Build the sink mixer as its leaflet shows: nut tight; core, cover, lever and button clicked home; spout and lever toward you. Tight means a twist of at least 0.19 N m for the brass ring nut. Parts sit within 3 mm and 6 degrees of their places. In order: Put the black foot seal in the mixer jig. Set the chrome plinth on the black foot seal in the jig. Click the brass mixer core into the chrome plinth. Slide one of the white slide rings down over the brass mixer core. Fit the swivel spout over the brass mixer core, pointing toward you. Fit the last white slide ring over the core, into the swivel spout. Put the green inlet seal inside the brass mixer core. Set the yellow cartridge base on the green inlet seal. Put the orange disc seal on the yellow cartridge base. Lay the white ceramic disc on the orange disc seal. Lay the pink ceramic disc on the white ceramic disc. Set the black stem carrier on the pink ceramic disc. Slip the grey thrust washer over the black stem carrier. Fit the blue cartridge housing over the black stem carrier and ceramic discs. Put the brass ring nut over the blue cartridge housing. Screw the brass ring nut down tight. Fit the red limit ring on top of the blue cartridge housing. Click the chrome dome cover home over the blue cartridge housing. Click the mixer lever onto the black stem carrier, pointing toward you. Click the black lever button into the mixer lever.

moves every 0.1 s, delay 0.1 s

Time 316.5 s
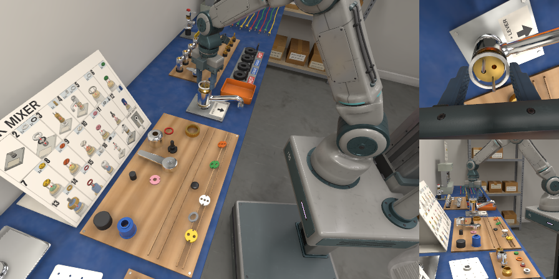C549 R509636436498600499579501439052e559529384

R500504500501500501500
R500505500
R500505500
R500506500
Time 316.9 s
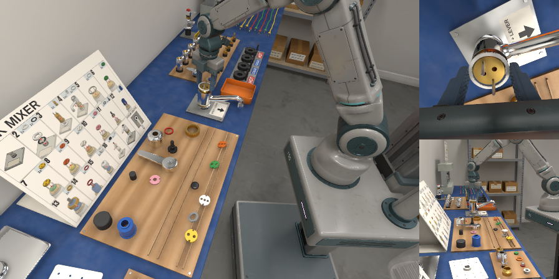C549 R509638436496600500579503439052e559529384

R500506500
R500505500
R500505500
R500504500
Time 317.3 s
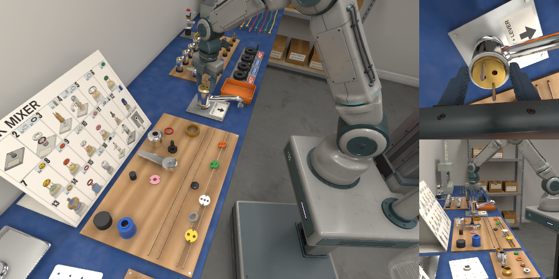C549 R509640436496600500579503439052e558530384

R500503500
hold
hold
R500501500499500500514
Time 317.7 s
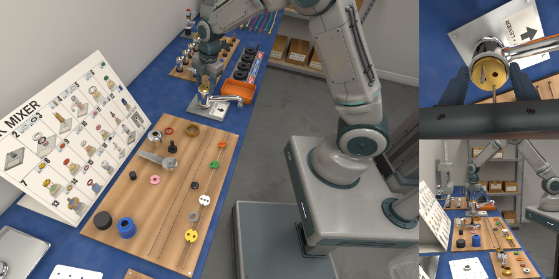C549 R509641436496600500579503439052e557531385

R500501500499500500510
hold
hold
R500498500
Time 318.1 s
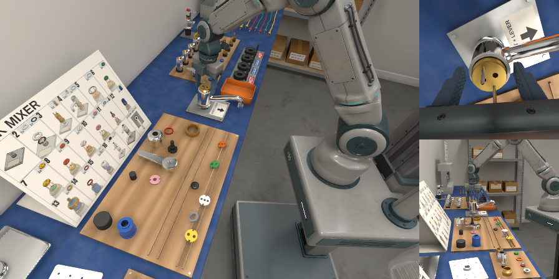C549 R509641436496600499579502439062e557531385

R500490500
R500480498500499500500
R502470490500494500500
R503465480499488499486
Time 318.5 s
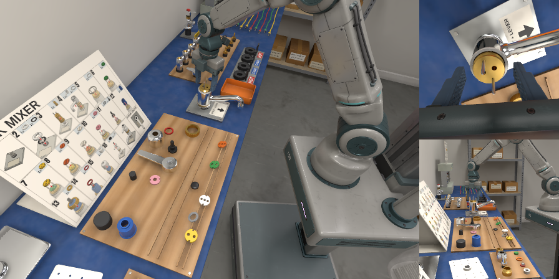C549 R509635435496600499580502440062e559529384

R505471469499484497500
R506482462499482497500
R506493459499482497500
R508499458499482496500
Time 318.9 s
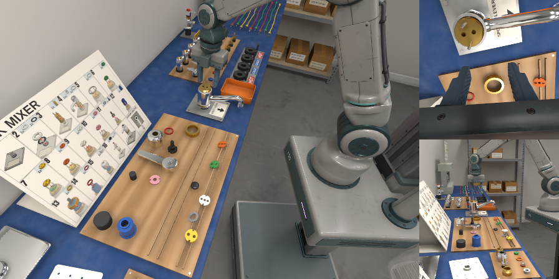C549 R512625422500600497592499461048e567522377

R507504458499481496500
R507507458499481497500
R507510458499482497500
R507512459499482496500
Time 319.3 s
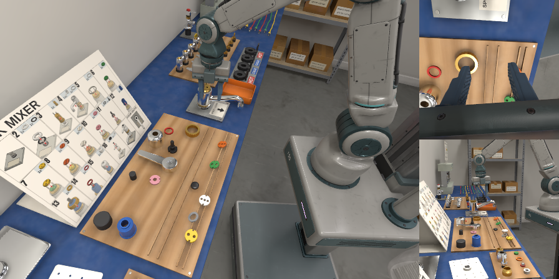C549 R515627404505600497599494488048e571519370

R507514459500482496500
R507516460500482497500
R507517460500482497500
R507519461501481497500
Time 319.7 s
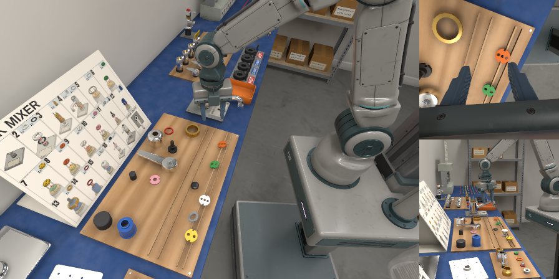C549 R518633387511599499598489515048e572518365

R507521461501481497500e492503491
R506523461501482497500
R505525464501483497500
R506526468501485498500
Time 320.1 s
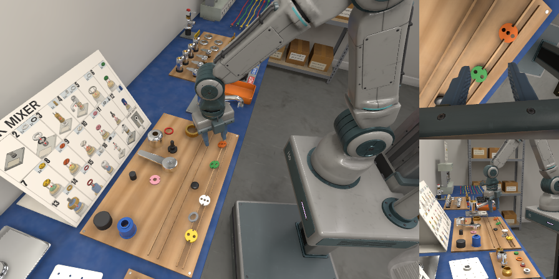C549 R520642371515599505590484541048e568519360

R504522478500490499500
R502519488500495499500
R500514495500498500500
R500509498
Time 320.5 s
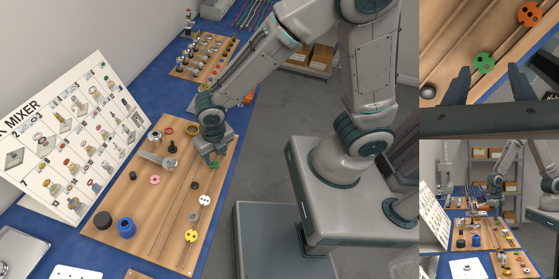C549 R521652363517598508583482552048e562523356

hold
R500501501
hold
hold
R500505500
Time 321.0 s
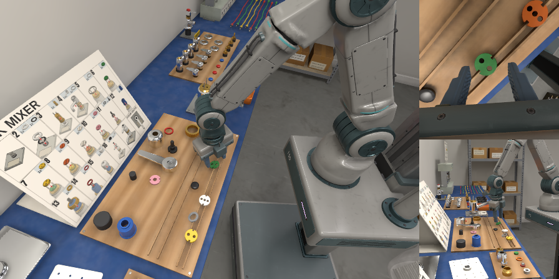C549 R521653363516598507583482553048e560524356

R499511500
R499512501
R499509501
R500506500
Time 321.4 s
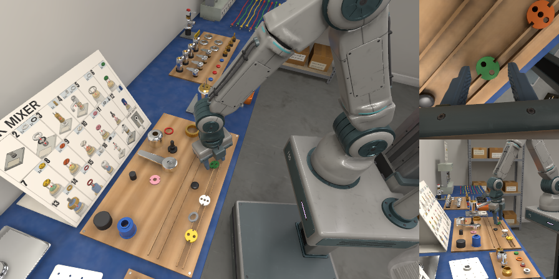C549 R521657363516598507583482553048e558525356

R500505500
hold
hold
R500500500500500500478
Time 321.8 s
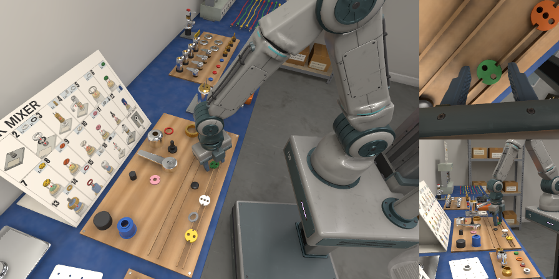C549 R521659363516598507583482553048e556527355

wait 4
R500500500500500500493
hold
hold
R500491500
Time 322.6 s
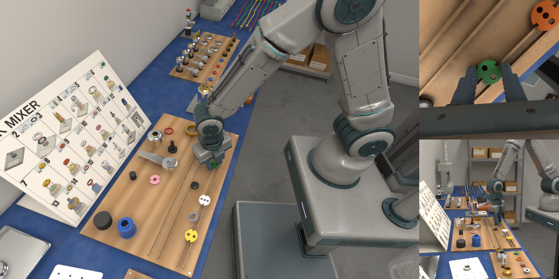C549 R521659363516598507583482553032e556527355

R500482503
R498472514501500502500
R496467526501500504500
R494466537501500505500
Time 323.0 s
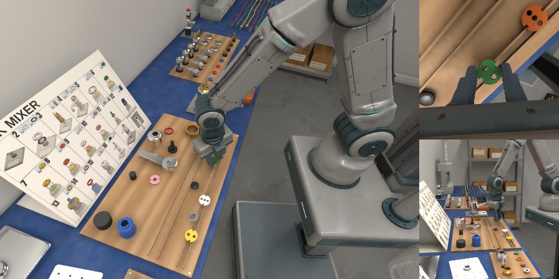C549 R520652366515599508583483553032e561523356

R494469545502500506500
R492473549503500507500
R492475550503500508500
R492478551502500508500
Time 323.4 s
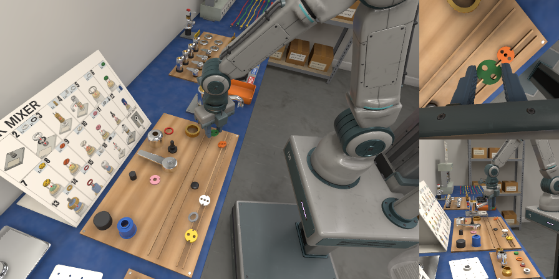C549 R518639384506599511585489552032e572517362

R491480551502500508500
R491481552503500508500
R491482552503500508500
R491484553503500508500
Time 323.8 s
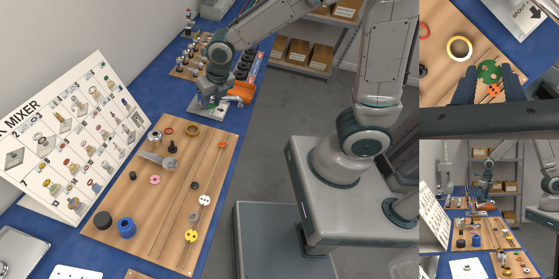C549 R515630406494599514585498552032e578516367

R492487553503500508500
R492491551503500508500
R493494546502500508500
R495502533502500506500
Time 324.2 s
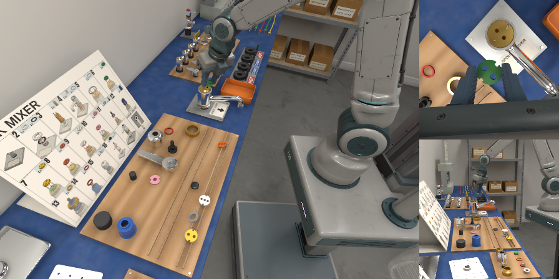C549 R512624429483597518585505552032e578516374

R497508520
R498509508501500501500
R499508502
R500505500
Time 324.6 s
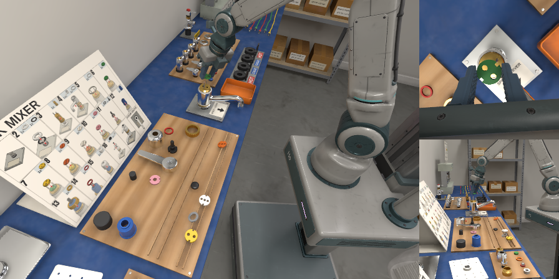C549 R510627439478595520585509552032e576518379

hold
hold
hold
hold
R500502500
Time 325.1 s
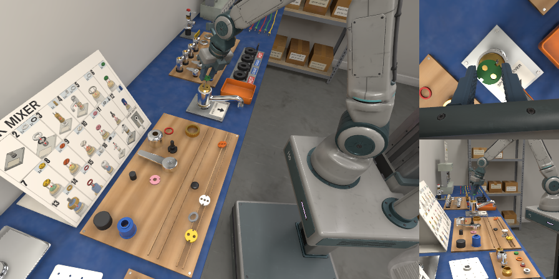C549 R510628439477595520585509552032e575519380

R499504500500501501500
R499505500
R500505500
R500505500
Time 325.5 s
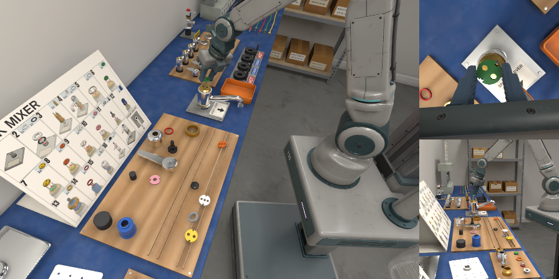C549 R510630439477595520585510552032e575519380

R500505500
R500505500
R500505500
R500505500
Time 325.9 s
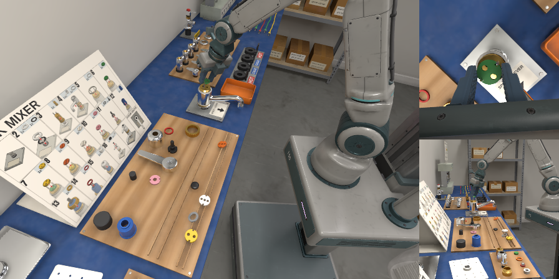C549 R510632439477595520585510552032e574520381

R500505500
R500505500
R500506500
R500506500
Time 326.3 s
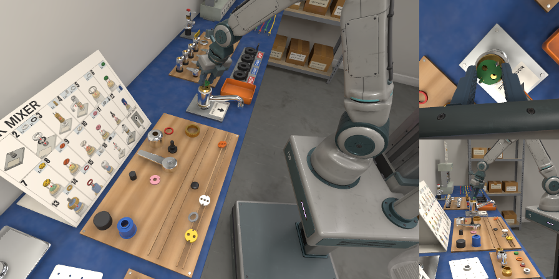C549 R510634439477595520585510552032e573520381

R500505500
R501505500
R501505500
R500505500
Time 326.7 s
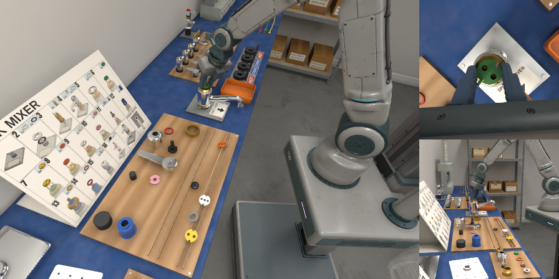C549 R510636439477595520585510552032e571521382

R500505500
hold
hold
R500500500500500500500
hold
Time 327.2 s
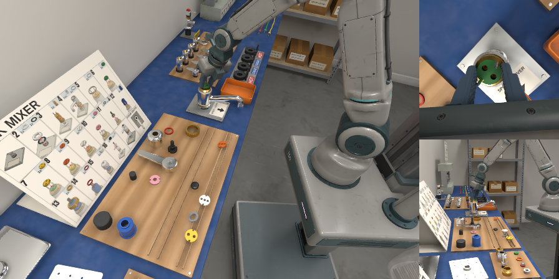C549 R510636439477595521585510552032e571521382

hold
hold
R499500500500500500514
R499500500500500500509
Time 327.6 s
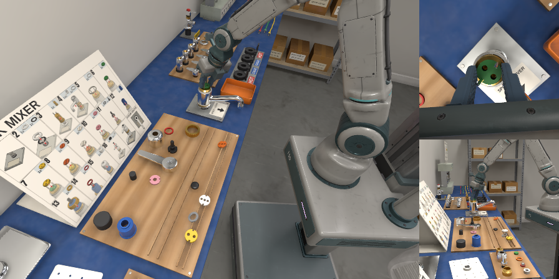C549 R510636439477595521585510552032e571521382

R500501500
hold
hold
hold
